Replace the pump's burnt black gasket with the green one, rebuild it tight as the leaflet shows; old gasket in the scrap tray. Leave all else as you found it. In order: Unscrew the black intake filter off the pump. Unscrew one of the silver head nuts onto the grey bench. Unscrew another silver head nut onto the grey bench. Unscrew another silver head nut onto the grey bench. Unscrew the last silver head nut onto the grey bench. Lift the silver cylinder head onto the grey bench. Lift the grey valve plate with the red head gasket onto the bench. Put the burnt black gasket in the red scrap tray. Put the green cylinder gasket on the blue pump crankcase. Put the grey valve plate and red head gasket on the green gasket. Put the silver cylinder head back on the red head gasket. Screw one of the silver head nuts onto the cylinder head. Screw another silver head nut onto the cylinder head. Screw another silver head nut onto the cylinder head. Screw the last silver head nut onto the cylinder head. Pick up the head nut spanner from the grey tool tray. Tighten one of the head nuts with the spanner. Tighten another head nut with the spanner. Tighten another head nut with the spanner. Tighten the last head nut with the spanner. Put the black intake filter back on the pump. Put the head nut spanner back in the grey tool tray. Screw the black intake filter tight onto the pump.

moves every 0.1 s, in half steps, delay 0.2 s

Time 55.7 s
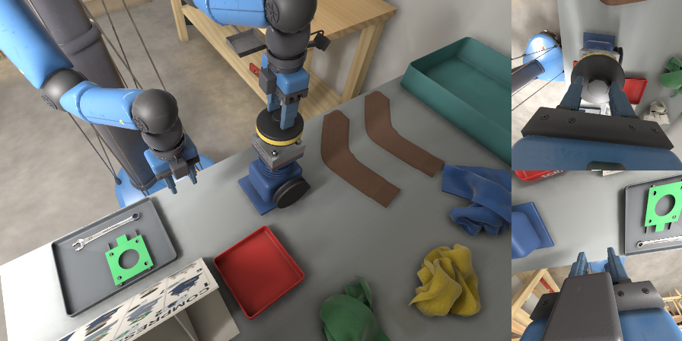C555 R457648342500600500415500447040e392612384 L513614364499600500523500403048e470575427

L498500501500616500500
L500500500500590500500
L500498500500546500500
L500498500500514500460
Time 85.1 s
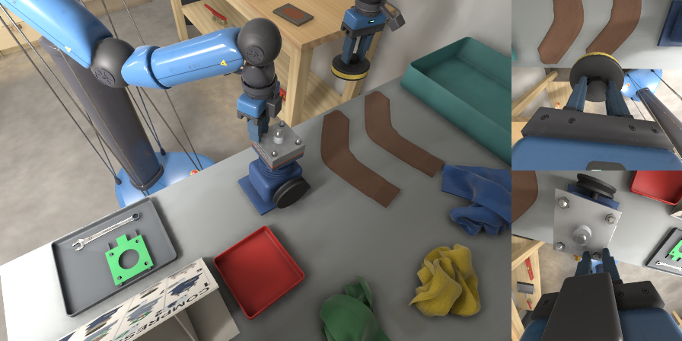C555 R502631366500600500430500428023e427595384 L567624428500600500407500463036e495577460

R500498500500616500500
R498498501500616500500
R498500501500616500500
R498500501500614500500
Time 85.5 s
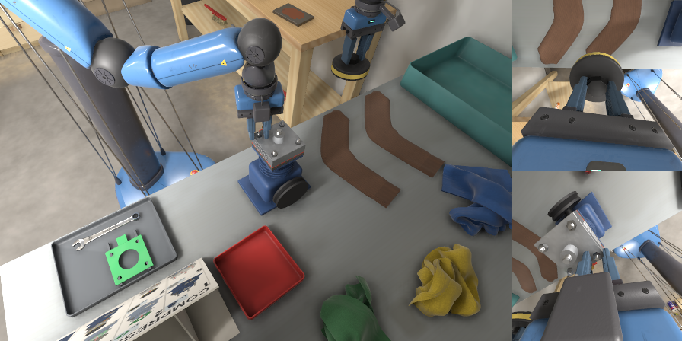C555 R502631366500600500400500510023e427595384 L567624428500600500407500463036e495577460

R499498498500600500500
R499498498500580500477
R500500500500546500500
hold
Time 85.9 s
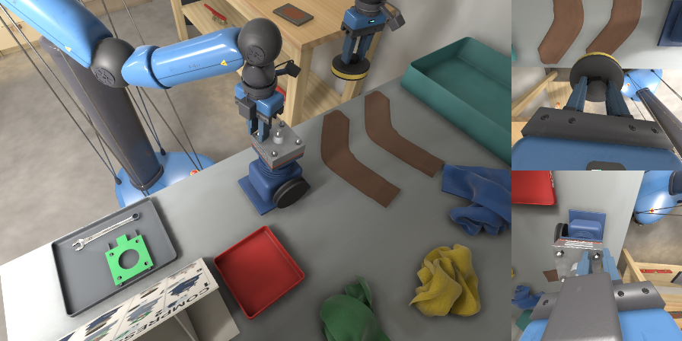C555 R502631366500600500438500578023e427595384 L567624429500600500407500463036e495577460

hold
hold
hold
R498498501500492500500
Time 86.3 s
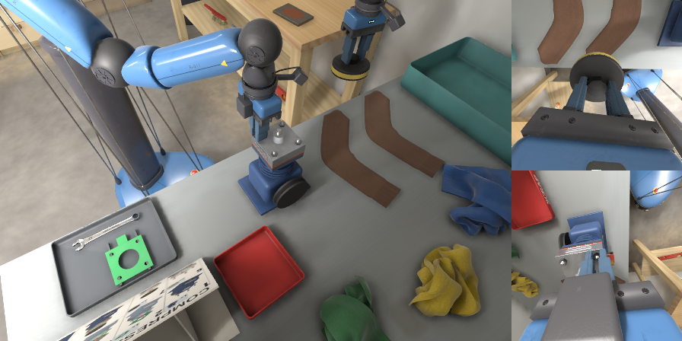C555 R502631366500600500449500586012e427595384 L567624428500600500407500463036e495577460

R498498501500452500500
R498498501500408500500
R498498501500390500500
R498498501502388499500
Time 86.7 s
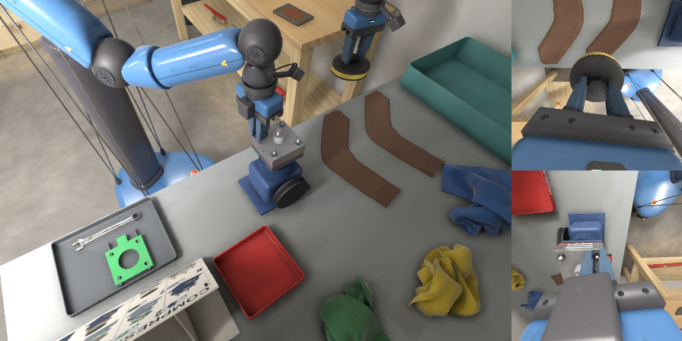C555 R502631365500600500421500561012e427595384 L567624428500600500407500463036e495577460

R498498501502388499500
R497498502500386500500
R497498502500386500500
R497498502500386500500
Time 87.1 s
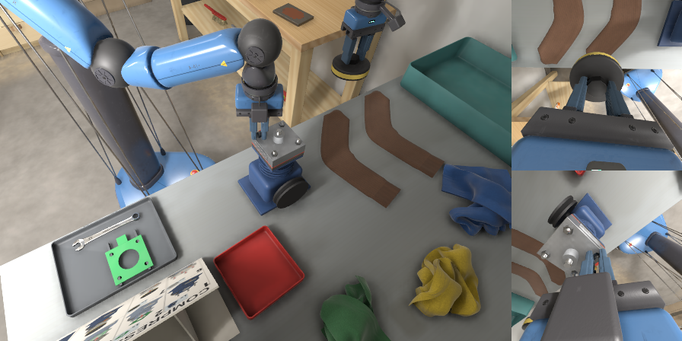C555 R502631365500600500402500479012e427595384 L567624428500600500407500463036e495577460

R497498502500388500500
R497498502500388500500
R497498502500388500500
R497498502500386500500
